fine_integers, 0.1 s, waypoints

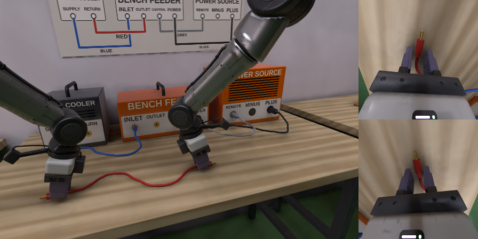R 21 -126 24, 1 -29 -96, -100 0 -1, 25. L 16 265 24, 0 29 -96, 100 0 0, 27. Base. Camera -475 70 351, 91 -24 -34, -27 -96 -4
2099,-12632,2399,20612,-20655,3155,2479,1563,26530,2368,-20603,-20659,-3053,2717,0,0,0

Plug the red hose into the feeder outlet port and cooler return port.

2045,-12825,1599,20578,-20708,3114,0,1523,26718,1683,-20590,-20681,-3058,10,2,-48,-1
